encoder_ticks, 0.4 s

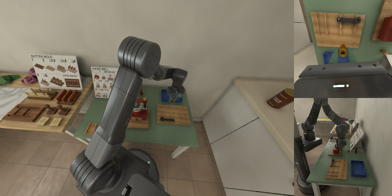R joints 97 52 67 0 60 -39, -77 -589 179, 0 0 -100, 85 53 0, 27. Torso joints 489. Base. Head -61 50. Camera -134 -71 775, 31 -56 -77, -88 -48 0
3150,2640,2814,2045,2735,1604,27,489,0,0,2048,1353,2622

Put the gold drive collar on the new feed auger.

3065,2493,2941,2049,2757,1545,1,489,0,0,2048,1353,2622
